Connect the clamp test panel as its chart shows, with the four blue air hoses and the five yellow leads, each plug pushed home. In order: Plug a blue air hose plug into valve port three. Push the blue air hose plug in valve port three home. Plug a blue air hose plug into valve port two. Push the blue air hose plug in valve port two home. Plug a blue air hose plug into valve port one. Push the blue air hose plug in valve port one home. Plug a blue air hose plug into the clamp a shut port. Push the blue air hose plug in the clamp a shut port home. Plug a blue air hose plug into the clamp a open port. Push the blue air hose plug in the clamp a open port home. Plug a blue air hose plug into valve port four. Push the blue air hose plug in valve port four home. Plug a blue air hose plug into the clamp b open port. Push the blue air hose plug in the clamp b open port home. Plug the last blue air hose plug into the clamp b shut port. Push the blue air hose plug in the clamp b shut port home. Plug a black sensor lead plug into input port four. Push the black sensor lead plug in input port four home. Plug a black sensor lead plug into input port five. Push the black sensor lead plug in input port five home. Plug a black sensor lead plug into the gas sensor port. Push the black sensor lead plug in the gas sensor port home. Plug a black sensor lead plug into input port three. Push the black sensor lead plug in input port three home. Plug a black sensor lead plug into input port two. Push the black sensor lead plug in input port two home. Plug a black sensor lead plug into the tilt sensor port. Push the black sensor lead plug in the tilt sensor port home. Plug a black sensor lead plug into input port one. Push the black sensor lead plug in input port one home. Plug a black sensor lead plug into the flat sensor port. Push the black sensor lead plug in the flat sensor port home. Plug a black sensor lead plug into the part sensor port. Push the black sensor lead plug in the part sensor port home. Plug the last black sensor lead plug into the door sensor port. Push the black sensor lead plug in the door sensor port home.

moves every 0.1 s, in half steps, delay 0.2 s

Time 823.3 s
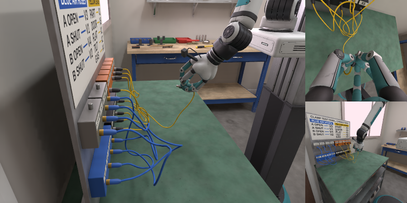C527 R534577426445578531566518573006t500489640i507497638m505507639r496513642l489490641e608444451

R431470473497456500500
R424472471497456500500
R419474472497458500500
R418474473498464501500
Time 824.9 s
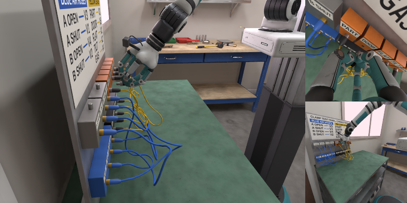C527 R481566407439579494515519597006t500489640i507497638m505507639r496513642l489490642e589457457

hold
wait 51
R491496502499502498500
R481496502500502497500
R481496502500502497500
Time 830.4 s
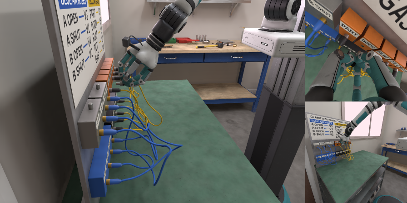C527 R480566408439579494515519597006t500489640i507497638m505507639r496513642l489490642e589457457

R487496503
R494496502
R498498501
hold
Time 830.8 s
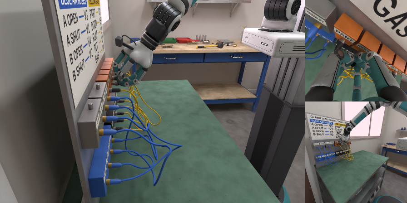C527 R476566407440580495517519597006t500489640i507497638m505507639r496513642l489490642e587460457

R500498503
R500498503
R500498503
hold
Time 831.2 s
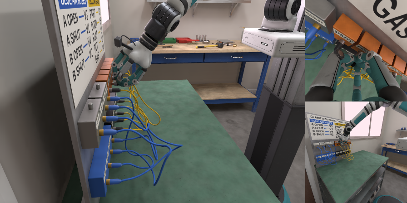C527 R476566407440580495517519597006t500489640i507497638m505507639r496513642l489490642e586460457

hold
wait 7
R500496503
R498496501
R497498502
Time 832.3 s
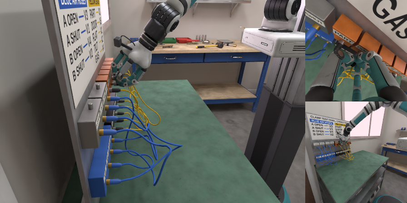C527 R475566407440580495517519597006t500489640i507497638m505507639r496513642l489490642e586461457

R497498502
R497496502500500503500
R497496502499500508500
R498494504498500517500
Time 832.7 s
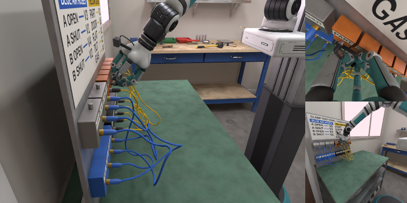C527 R475566407440580495517519597006t500489640i507497638m505507639r496513642l489491642e586461457

R501492504499500521500
R502492503497500522500
R502496503497502522500
R502496503497502522500
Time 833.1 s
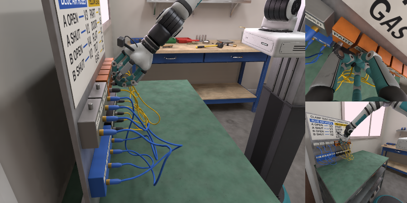C527 R474566407431572494514521597005t500489640i507497638m504506639r496513642l488491642e587460456

R501498504497500522500
R500498503497500522500
hold
hold
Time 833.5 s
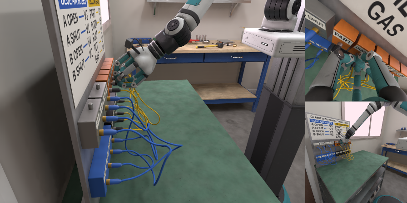C527 R474566407421561493511525596005t500489640i507496638m504506639r496513642l489491642e588460455

R500494503
hold
hold
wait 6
R498492504t500510494i486506490m491487489r510478484l520513484
